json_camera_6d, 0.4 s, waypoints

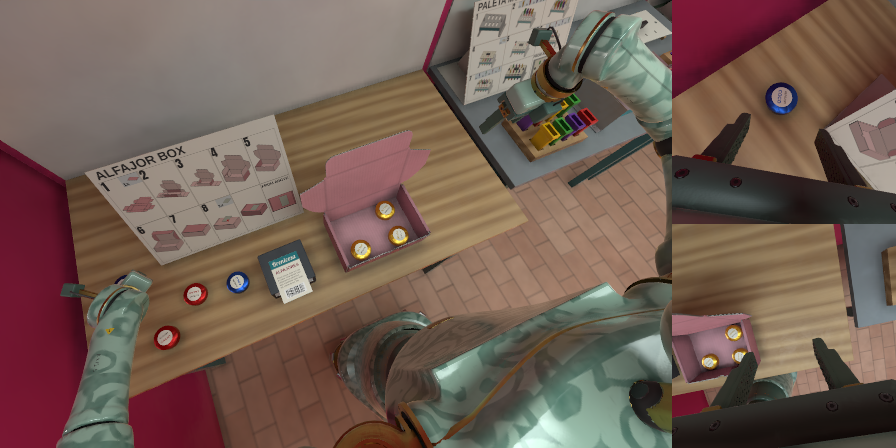R 343 -213 625, -11 17 98, 92 -36 17, 66. L -493 159 710, -53 4 85, 48 -81 33, 76. Base. Camera 1636, 3 -36 -93
{"right": {"position": [0.343, -0.213, 0.625], "rotation": [-0.378, -0.918, 0.118, 0.919, -0.356, 0.170], "gripper": 0.066}, "left": {"position": [-0.493, 0.159, 0.710], "rotation": [-0.702, -0.580, -0.413, 0.477, -0.814, 0.332], "gripper": 0.076}, "base": [0.000, 0.000, 0.000]}

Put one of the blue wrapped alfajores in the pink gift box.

{"right": {"position": [0.343, -0.213, 0.625], "rotation": [-0.378, -0.918, 0.118, 0.919, -0.356, 0.170], "gripper": 0.066}, "left": {"position": [-0.549, 0.163, 0.794], "rotation": [-0.704, -0.579, -0.411, 0.476, -0.814, 0.332], "gripper": 0.076}, "base": [0.000, 0.000, 0.000]}
